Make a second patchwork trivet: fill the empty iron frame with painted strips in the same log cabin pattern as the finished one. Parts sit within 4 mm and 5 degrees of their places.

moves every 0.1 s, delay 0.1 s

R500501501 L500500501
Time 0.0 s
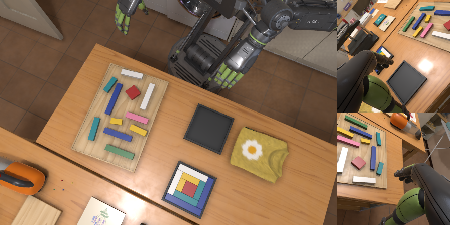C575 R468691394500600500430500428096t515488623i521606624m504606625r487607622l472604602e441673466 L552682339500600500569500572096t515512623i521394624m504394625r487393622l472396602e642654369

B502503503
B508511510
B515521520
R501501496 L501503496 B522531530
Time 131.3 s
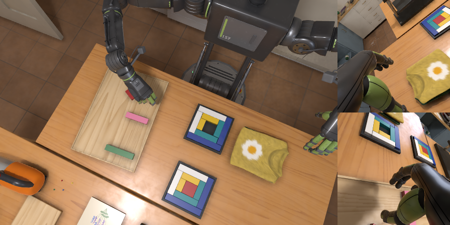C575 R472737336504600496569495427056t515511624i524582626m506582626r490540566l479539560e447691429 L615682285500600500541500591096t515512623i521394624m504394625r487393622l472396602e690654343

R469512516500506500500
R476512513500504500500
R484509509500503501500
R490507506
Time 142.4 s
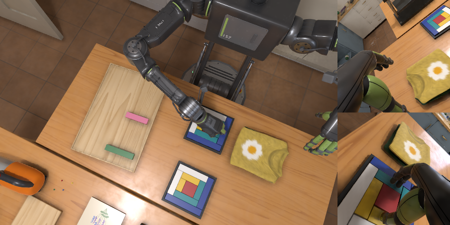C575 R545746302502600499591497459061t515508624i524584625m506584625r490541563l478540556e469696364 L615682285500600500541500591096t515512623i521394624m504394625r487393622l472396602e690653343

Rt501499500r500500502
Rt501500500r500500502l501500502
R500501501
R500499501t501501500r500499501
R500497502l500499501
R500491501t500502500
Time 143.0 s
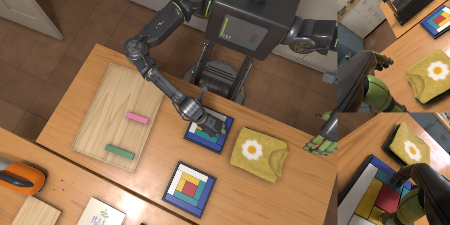C575 R545746302502600499591497459062t516507624i524584625m506584625r490540566l479540559e469696364 L615682285500600500541500591096t515512623i521394624m504394625r487393622l472396602e690653343

R499487501t499501500i500501500m500501500
R496482502500501500500
R493478503500502500500t500498500i500502500m500502500
R488475505500503500500i500502500
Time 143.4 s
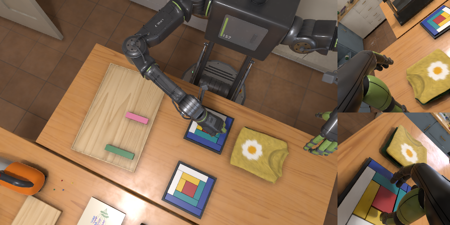C575 R544738302502600499591497458062t515508624i524585625m506585625r490540566l478539560e468692365 L615682285500600500541500591096t515512623i521394624m504394625r487393622l472396602e690653343

R482473508500504500500t500496500i500504500m500504500e487483513
R476472512500506500500
R472472514500507500500t500495500i500505500m500506500
R469472515501507500500i500504500
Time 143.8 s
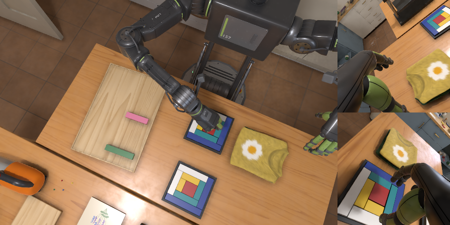C575 R534725307502600498587497450071t515504624i524590625m506590625r490540566l478539560e461686373 L615682285500600500541500591096t515512623i521394624m504394625r487393622l472396602e690653343

R468473516501507501500t500495500i500505500m500505500
R466473516501508501500t500496500i500504500m500504500
R465473516501508501500t500494500i500505500m500505500e487486529
R466475515500508500500i500504500m500504500
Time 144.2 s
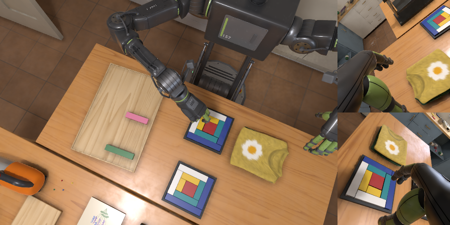C575 R519713313501600499580499441083t515498624i524596625m506596625r490540566l478539560e454680385 L615682285500600500541500591096t515512623i521394624m504394625r487393622l472396602e690654343

R468478515500508500500t500495500i500505500m500505500
R468483514501507501500t500496500i500504500m500504500
R468489514501507501500t500495499i500505500m500506500
R470494514501507501500m500504500
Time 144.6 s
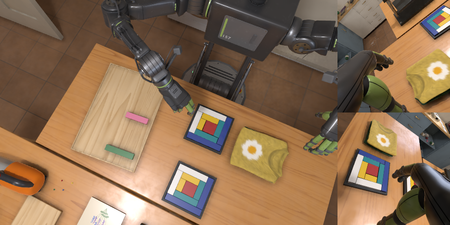C575 R506706318501600499574499433094t515492624i524601625m506601625r490540566l478539560e450679397 L615682285500600500541500591096t515512623i521394624m504394625r487393622l472396602e690654343

R473497514501507501500t500497499i500503499m500504500e494498524
R479499511500506500500
R484500508500504500500t500498500m500502500
R489502505
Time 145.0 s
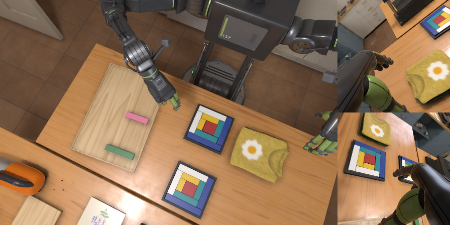C575 R495704324500600500567500426096t515488623i524605624m506606626r490540566l478539560e448679405 L615682285500600500541500591096t515512623i521394624m504394625r487393622l472396602e690653343

R493502503500501500500
R497502502500501500500
hold
hold
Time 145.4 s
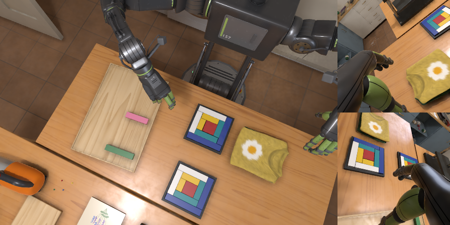C575 R493705325500600500566500425096t515488623i524605624m506606626r490540566l478539560e448679407 L615682285500600500541500591096t515512623i521394624m504394625r487393622l472396602e690653343

hold
hold
hold
R501501500
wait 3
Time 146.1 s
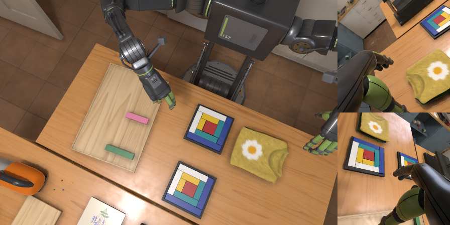C575 R493705324500600500566500425096t515488623i524605624m506606626r490540566l478539560e448679407 L615682285500600500541500591096t515512623i521394624m504394625r487393622l472396602e690653343

hold
hold
hold
hold
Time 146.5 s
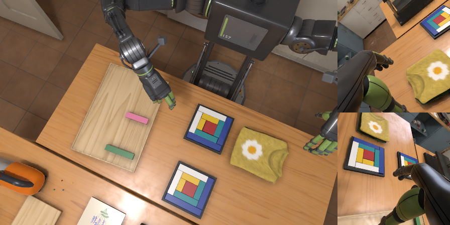C575 R493705324500600500566500425096t515488623i524605624m506606626r490540566l478539560e448679407 L615682285500600500541500591096t515512623i521394624m504394625r487393622l472396602e690653343

hold
hold
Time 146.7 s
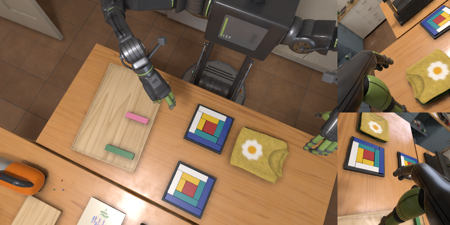C575 R493705324500600500566500425096t515488623i524605624m506606626r490540566l478539560e448679407 L615682285500600500541500591096t515512623i521394624m504394625r487393622l472396602e690653343

hold
hold
hold
hold
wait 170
done
